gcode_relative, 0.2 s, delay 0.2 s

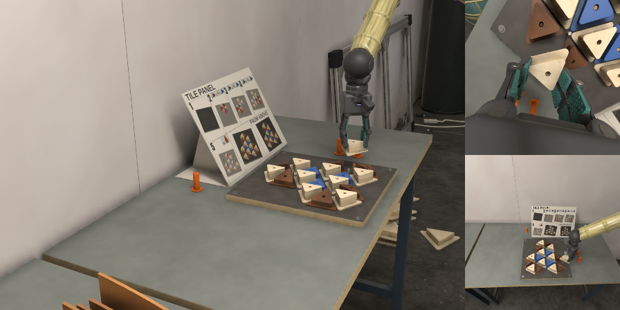R 627 -281 99, -1 0 -100, 100 -7 -1, 47. Base. Camera 1097 1192 625, -6 -93 -35, -100 8 -3

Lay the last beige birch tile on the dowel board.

G91 G1 X0.1 Y1.4 Z-5.1 A0.1 B0.2 C0.1 S33.7
